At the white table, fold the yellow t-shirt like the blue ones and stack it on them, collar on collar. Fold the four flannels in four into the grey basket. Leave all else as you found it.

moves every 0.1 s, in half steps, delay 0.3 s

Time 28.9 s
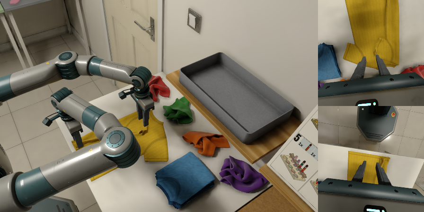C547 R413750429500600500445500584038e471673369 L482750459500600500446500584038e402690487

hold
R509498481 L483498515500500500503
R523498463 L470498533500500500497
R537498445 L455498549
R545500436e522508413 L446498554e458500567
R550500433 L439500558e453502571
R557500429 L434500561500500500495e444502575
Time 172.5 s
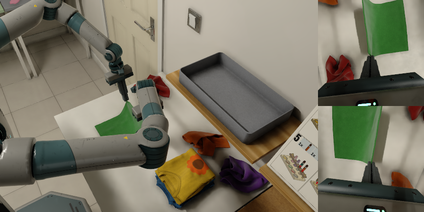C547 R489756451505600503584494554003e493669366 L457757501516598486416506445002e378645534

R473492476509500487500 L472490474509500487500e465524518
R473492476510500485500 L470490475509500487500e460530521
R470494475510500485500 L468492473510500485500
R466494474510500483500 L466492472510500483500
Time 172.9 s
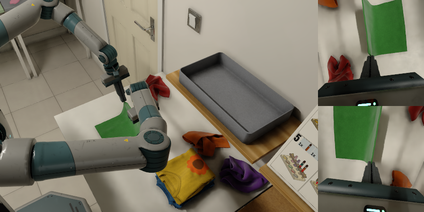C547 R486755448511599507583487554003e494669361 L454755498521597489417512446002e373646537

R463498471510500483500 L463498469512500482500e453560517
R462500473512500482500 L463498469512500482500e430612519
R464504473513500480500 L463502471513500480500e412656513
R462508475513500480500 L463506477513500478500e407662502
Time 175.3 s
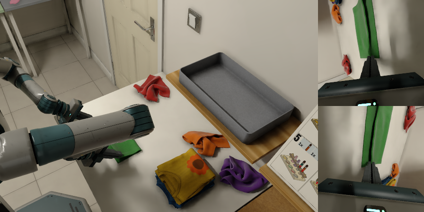C547 R455773428560570538559429538003e481674394 L422773477570568521441571462002e311723517

hold
hold
hold
hold
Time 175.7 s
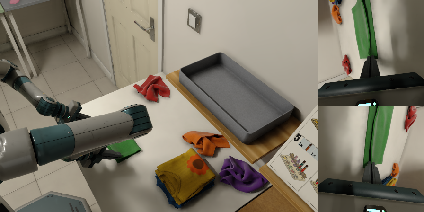C547 R455774428561570537559428538003e480675395 L422774476571568521442572462002e310724516

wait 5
R498500492499498504500 L497498497497500505500
R495502489498496509500 L495498495494500510500e506502500
R494504485495496514500e523484469 L493498496492500515500
R492504486495496514500e526486464 L492500494492500515500e507504496
R494502487497498511500e520492468
L495498495
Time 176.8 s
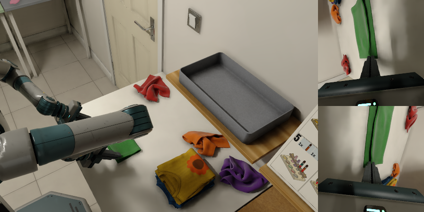C547 R454774426558573537561431539003e481673393 L421774476568571519439568460002e310724517

hold
hold
hold
R497494497495500503514e503492495 L496496499497498505515
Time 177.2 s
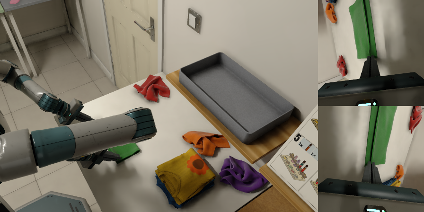C547 R454774425554576537564435541003e484672389 L421774475564575517436565459002e311724516

R493492498491502505511e508490490 L493494498496498509512e506504498
R493490498491502505500
R493494498495502503500 L494494493496500507514
R488492493494500510500e514496475 L489494490494500510500e503506495
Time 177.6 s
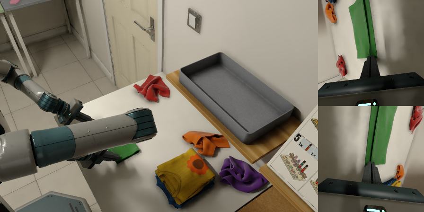C547 R453774425553577535565437542014e484672388 L420774476563576517435563458002e311724516

R479490485490500517504e523496454 L479488485488500518516e506510492
R471482479484500525500e532488435 L471482479484500525500e513514488
R469478477481500530500e532482435 L470476475481500528500e522514490
R477480483485500523500e524482450 L478480481485500523500e521510492
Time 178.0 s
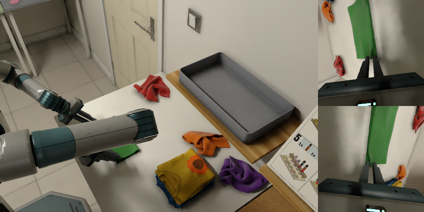C547 R451773425549581531568442545018e486671385 L418773475558580514431558455018e311725515

L487488489e515506496
R495494497497500505500
R498498499
hold
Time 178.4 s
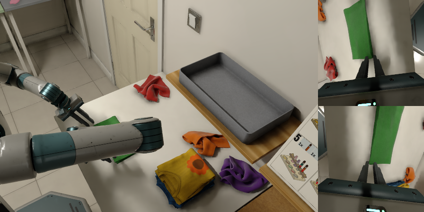C547 R448770422537590524575456549018e490669376 L415770472547588506425544451018e314727514

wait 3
R501500496
hold
L499498498
hold
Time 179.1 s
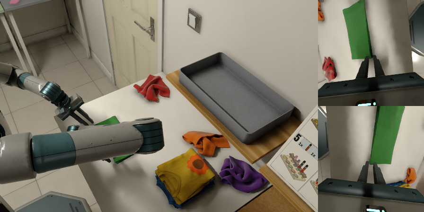C547 R447770422537590523575456549018e490669376 L414770472547588506424543451018e314727514

hold
R498490501498496501503e506492492 L496490501501504502505
R497482503497490503507e507488486 L495482505502510506506
R497472505493486504500e510478483 L492474510503514510500
R497470505489482505504e510470485 L492472510501516512504
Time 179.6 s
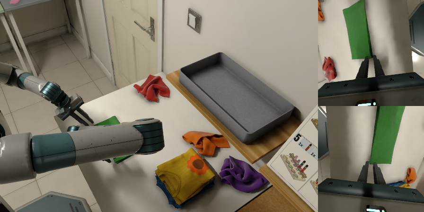C547 R448769422536590523575457550025e490669376 L414769472546588506424543452024e314727514

R497468505489482505500e507458496 L491470513502518514500
R497466505487480506505e507444502 L490468515502520516505
R496466507488478507500e505440503 L488466516505520517500
R498466509486476508505 L488466518503522518505
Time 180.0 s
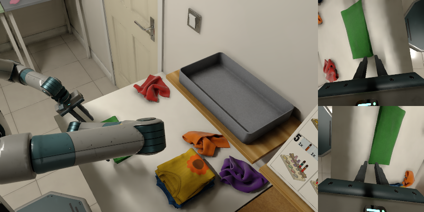C547 R447765423532592521571462560034e492664373 L413765474541591503417538460033e317722519

R499470511484474509500 L488466518503524520500
R499476511483474507500 L489466520503524520500
R497484513485472506500 L489466522507526517500
R500492515487468506500e497472505 L489468522507530512500
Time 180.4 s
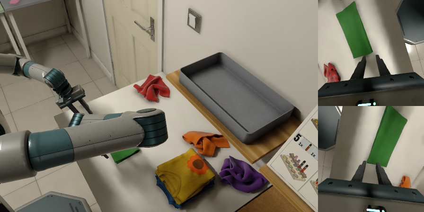C547 R447760424525595517563470572039e493654374 L411760477531595500409530472038e322716524

R500498516491466505500e500496494 L490468523511534510500
R499498519493464504503e504496491 L492468523510534508505
R499500521493464504500 L494466522512536505500
R500498523493462504500 L494466524512536505497
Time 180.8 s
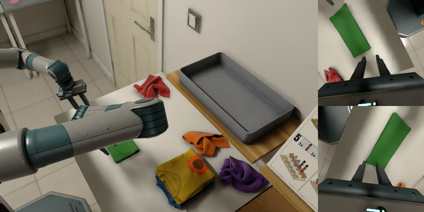C547 R447758427520597514549478584039e492648376 L410755481524597500403524489042e327710529

R501500527492462502500 L495466526511538503500
R499500527492460502500e495484514 L495468526511538503500
R501502529492460502500e492492517 L495468526511538503500
R501502527491460505500e491488519 L497468526512536505500
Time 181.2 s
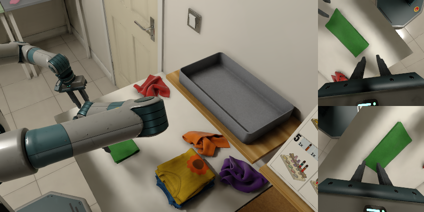C547 R447759432515598513530483594042e492646377 L409749486522598501403521511040e328704533

R501504529491462505500e490484523 L496470524512536505500
R502504531493462504505e493492519 L499470525512536505500
R500506531493462504500e493502519 L497474526512536505500
R500506531493462504497 L498474523512536505500
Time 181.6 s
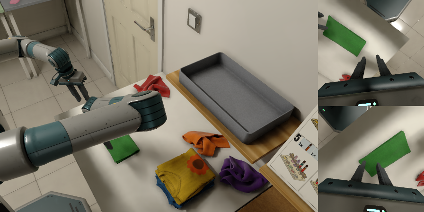C547 R447759437510599511508488599042e490643380 L408744490520598503407518533040e328698536

R500508531492464502500 L498476523511536503500
R501508533494464502500 L500478523511536503500
R501510533494466502500 L500480523511534503500
R502510531495466503500 L499480521509532504500
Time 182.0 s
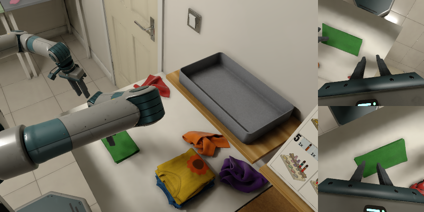C547 R448760442506599508489492599044e489643384 L408741494518598505415513551040e328693538

R502512531493468504500 L501482518509530504500
R501512529495470503505 L503484518509528504500
R500512529494472502500 L502486516509526504500
R501512527494474502500 L500488516509526502500
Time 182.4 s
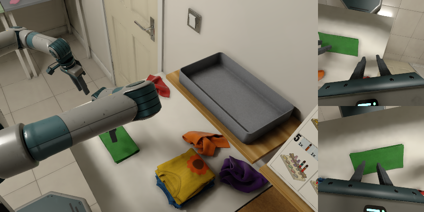C547 R448763447503600506470496595044e486644389 L408738499518598507426509567040e328689540

R500512525496476501497 L500490515507524502500
R500512525496478501500 L501492512507522502500
R502510522496480501500 L501492510507520502500
R501510520496482501500e487514522 L503492510507516502500
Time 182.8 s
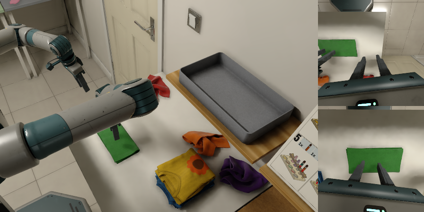C547 R448765453501600502454499589046e484646394 L408736502518598509438504578040e327687541

Re491508513 L502494506504512501500
R499502504500494500500 Le502496501
hold
L499496498
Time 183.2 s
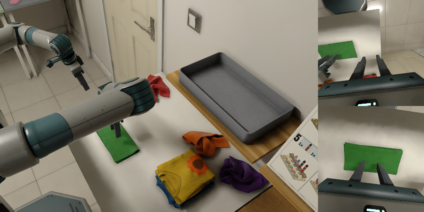C547 R449767456500600500446500584046e482648397 L409735504517598511445500583040e328685541

hold
hold
R499506498
R498512499
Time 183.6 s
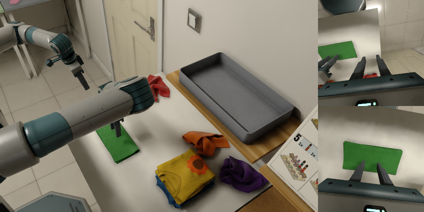C547 R449767456500600500446500584046e481647397 L409735504518598511446500584040e327685542

R495520497
R495524497
R495526495
R495528495501500502500e504540493
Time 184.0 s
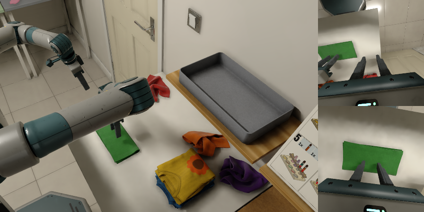C547 R448769456500600500446500584046e481649398 L409736504518598511446500584040e327685542

R495530495e504548491 Le504500499
R499530496e505550488
R499524498e500540494
R499522498
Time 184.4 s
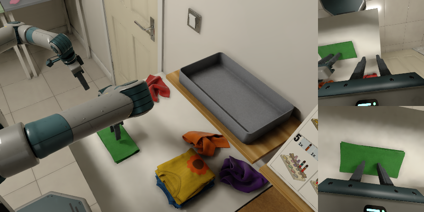C547 R447774456499600500446500584046e481654397 L409736504517598511446500584040e328686542

hold
hold
hold
hold
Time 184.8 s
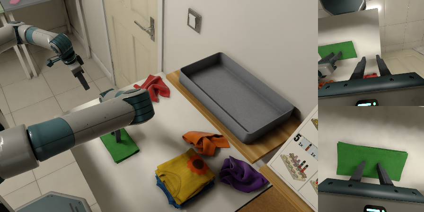C547 R448778456499600500446500584046e482659397 L409735504518598511446500584040e327685542

R499502498
hold
R499504498
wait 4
R499502498500500500490
R499502498500500500490
hold
R499504496
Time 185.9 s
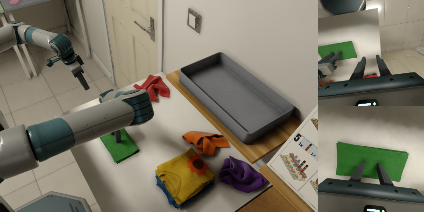C547 R448778456499600500446500584045e481660397 L409735504518598511446500584040e327685542

R499504496500500500493
hold
R499502496500500500492
hold
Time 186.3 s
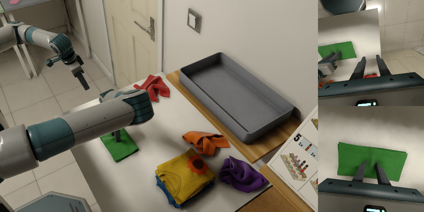C547 R448778456499600500446500584029e481660397 L409735504518598511446500584040e327685542

R501504496500500500491
hold
R501504496500500500493
hold
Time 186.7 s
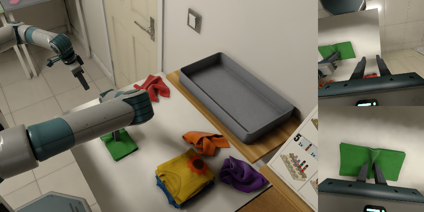C547 R448778456500600500446500584015e481660397 L409735504518598511446500584040e327685542

R499504496500500500495
R499504496500500500495
hold
hold
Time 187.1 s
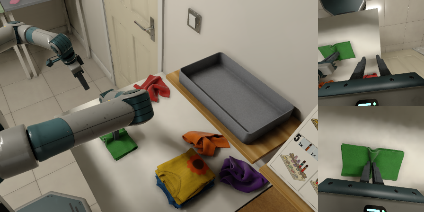C547 R448778456499600500446500584008e481660397 L409735504518598511446500584040e327685542

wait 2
R499488496
R499476496
R499462496
R499450496
R499440496
R499432496499500498500
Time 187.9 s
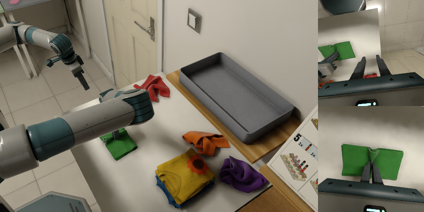C547 R448775456500600500446500584008e482658396 L409736504518598511446500584040e327685542

R499428496
R501426496
R501424496
R502424493e503444489
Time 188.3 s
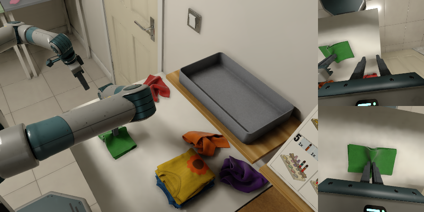C547 R448766456500600500446500584008e483650395 L409735504518598511446500584040e327685542

R500426494
R500428494
R500432494
R502440493
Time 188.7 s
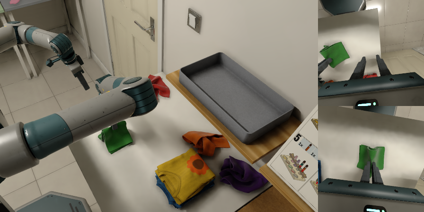C547 R448752456501600500446500584008e484641393 L409736504518598511446500584040e327685542

R502448493
R502456493
R502470493
R499484496
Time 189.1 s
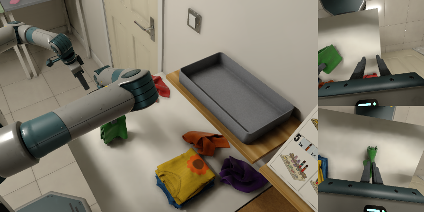C547 R448742455500600500446500584008e484634390 L409735504518598511446500584040e327685542

hold
hold
R499498498
hold
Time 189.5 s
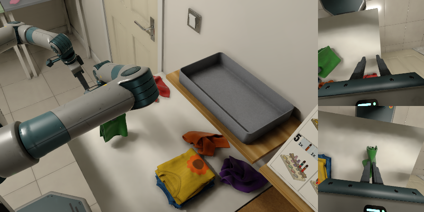C547 R448739455500600500446500584008e485631389 L409735504518598511446500584040e327685542

hold
hold
hold
hold
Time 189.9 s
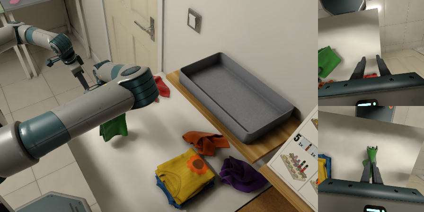C547 R448739455500600500446500584008e485631389 L409736504518598511446500584040e327685542

hold
hold
hold
hold
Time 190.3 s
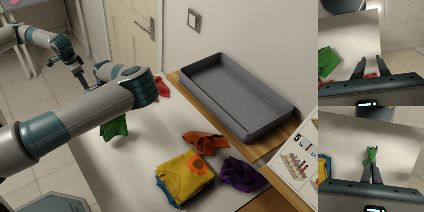C547 R448739455500600500446500584008e485631389 L409736504518598511446500584040e327685542

hold
hold
hold
hold
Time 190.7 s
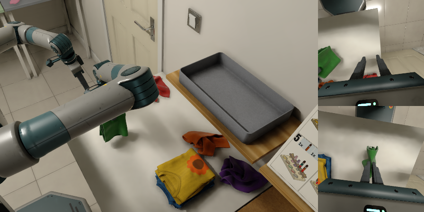C547 R448739455500600500446500584008e485631389 L409736504518598511446500584040e327685542

hold
hold
hold
hold
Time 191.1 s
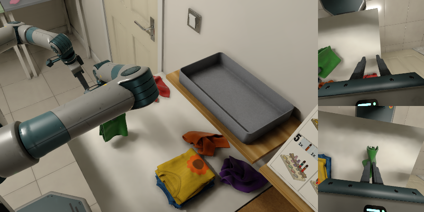C547 R448739455500600500446500584008e485631389 L409736504518598511446500584040e327685542

hold
R499492496e501494502 L499490496e502492499
R499480496e501482502 L499480496e502480499
R499464496e501466502 L499464496e502466499
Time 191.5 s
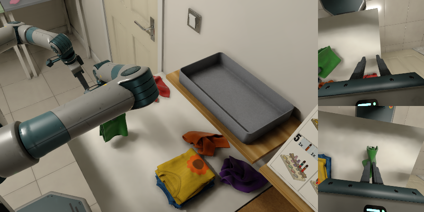C547 R448739455500600500446500584008e485631389 L409736504518598511446500584040e327685542

R499448498e500456500 L499450496e504454499
R499434498e500446500 L499434498e506446500
R499436498e500446500 L499434498e504444501
R499440496e500448500 L499440498e504446501
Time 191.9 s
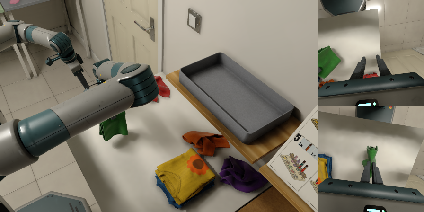C547 R448734455500600500446500584008e485626389 L409731504518598511446500584040e327680542

R499450496e501454502 L499448496e504452499
R499448496e501454502 L499448498e504452499
R499450496e501456502 L499448498e504452499
R499450496e501456502 L499450498e502452499
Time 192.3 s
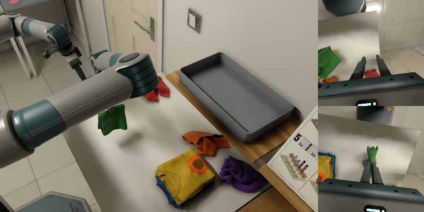C547 R448724455500600500446500584008e485617389 L409721504518598511446500584040e328671542

R499450496e501456502 L499450496e502452499
R499448496e501454502 L499448496e504452499
R499450498e501456502 L499450496e504452499
R499452498e501456502 L499452496e504454499
